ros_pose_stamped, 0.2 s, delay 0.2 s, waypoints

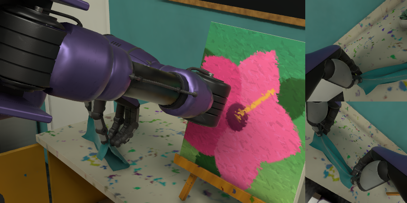R 511 178 116, -21 1 -98, 98 -1 -21, 0, tips 27 73 215, 37 97 218, 7 95 218, -22 93 213, -48 97 191. L 616 431 105, -4 0 -100, -100 2 4, 0, tips 26 -68 218, 37 -91 221, 7 -87 219, -22 -88 213, -48 -91 191. Camera -277 -1143 824, 56 75 -36, 80 -60 -2
right_pose: {position: {x: 0.5111, y: 0.1780, z: 0.1157}, orientation: {x: -0.707, y: -0.699, z: 0.072, w: 0.076}}
right_gripper: {position: 0.0000}
right_thumb: {thumb_x: 0.0269, thumb_y: 0.0727, thumb_z: 0.2152}
right_index: {index_x: 0.0370, index_y: 0.0969, index_z: 0.2185}
right_middle: {middle_x: 0.0071, middle_y: 0.0948, middle_z: 0.2182}
right_ring: {ring_x: -0.0217, ring_y: 0.0929, ring_z: 0.2126}
right_little: {little_x: -0.0484, little_y: 0.0967, little_z: 0.1914}
left_pose: {position: {x: 0.6164, y: 0.4312, z: 0.1055}, orientation: {x: 0.702, y: -0.712, z: -0.013, w: 0.015}}
left_gripper: {position: 0.0000}
left_thumb: {thumb_x: 0.0255, thumb_y: -0.0682, thumb_z: 0.2185}
left_index: {index_x: 0.0370, index_y: -0.0908, index_z: 0.2207}
left_middle: {middle_x: 0.0068, middle_y: -0.0875, middle_z: 0.2188}
left_ring: {ring_x: -0.0220, ring_y: -0.0881, ring_z: 0.2127}
left_little: {little_x: -0.0477, little_y: -0.0912, little_z: 0.1912}

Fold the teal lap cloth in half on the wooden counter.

right_pose: {position: {x: 0.5056, y: 0.1772, z: 0.1157}, orientation: {x: -0.706, y: -0.700, z: 0.076, w: 0.077}}
right_thumb: {thumb_x: 0.0274, thumb_y: 0.0787, thumb_z: 0.2138}
right_index: {index_x: 0.0366, index_y: 0.0920, index_z: 0.2168}
right_middle: {middle_x: 0.0071, middle_y: 0.0941, middle_z: 0.2179}
right_little: {little_x: -0.0484, little_y: 0.0974, little_z: 0.1914}
left_pose: {position: {x: 0.6120, y: 0.4320, z: 0.1075}, orientation: {x: 0.700, y: -0.714, z: -0.017, w: 0.019}}
left_thumb: {thumb_x: 0.0275, thumb_y: -0.0846, thumb_z: 0.2136}
left_index: {index_x: 0.0358, index_y: -0.0795, index_z: 0.2173}
left_middle: {middle_x: 0.0071, middle_y: -0.0843, middle_z: 0.2171}
